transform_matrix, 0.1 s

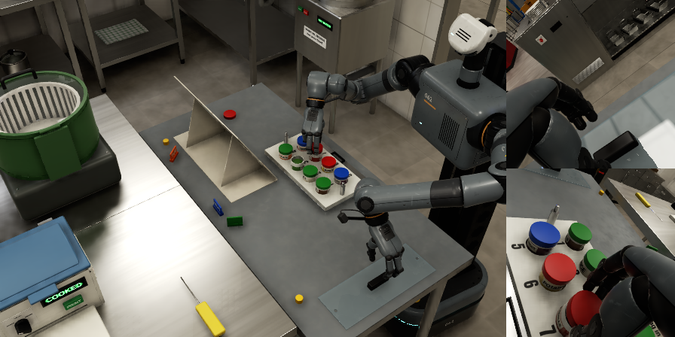R 448 -222 81, -5 4 -100, 70 71 0, 44, tips 18 16 124, 26 76 125, 6 77 125, -14 43 57. L 549 308 85, 1 0 -100, 14 -99 0, 50, tips 16 -13 123, 27 -80 125, 6 -80 125, -13 -40 66. Base. Camera 1240 1019 1349, -29 -67 -68, -90 43 -3
right matrix: -0.709 0.704 -0.049 0.448 0.702 0.711 0.043 -0.222 0.065 -0.003 -0.998 0.081; gripper: 0.044; thumb: 0.018 0.016 0.124; index: 0.026 0.076 0.125; middle: 0.006 0.077 0.125; ring: -0.014 0.043 0.057
left matrix: 0.990 0.142 0.007 0.549 0.142 -0.990 -0.003 0.308 0.007 0.004 -1.000 0.085; gripper: 0.050; thumb: 0.016 -0.013 0.123; index: 0.027 -0.080 0.125; middle: 0.006 -0.080 0.125; ring: -0.013 -0.040 0.066
base: 0.000 0.000 0.000

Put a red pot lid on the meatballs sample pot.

right matrix: -0.706 0.704 -0.083 0.450 0.699 0.711 0.084 -0.222 0.118 0.001 -0.993 0.078; gripper: 0.028; thumb: 0.018 0.025 0.123; index: 0.026 0.071 0.124; middle: 0.006 0.071 0.123; ring: -0.013 0.043 0.057
left matrix: 0.990 0.142 0.007 0.549 0.142 -0.990 -0.003 0.308 0.006 0.004 -1.000 0.085; index: 0.026 -0.080 0.125
